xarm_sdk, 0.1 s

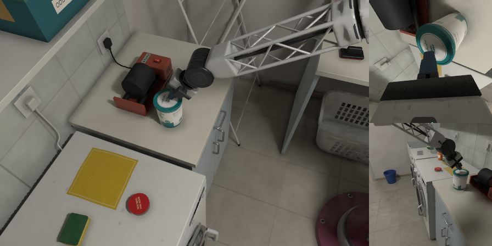R 1061 120 167, 59 7 -80, -80 -9 -60, 0. Camera 717 709 957, 27 -50 -82, -92 -38 -6
arm.set_servo_cartesian([1061.4, 120.0, 167.3, -143.4, 0.1, -83.4])
arm.set_gripper_position(0)

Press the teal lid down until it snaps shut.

arm.set_servo_cartesian([1071.3, 120.8, 167.9, -153.0, 0.2, -83.4])
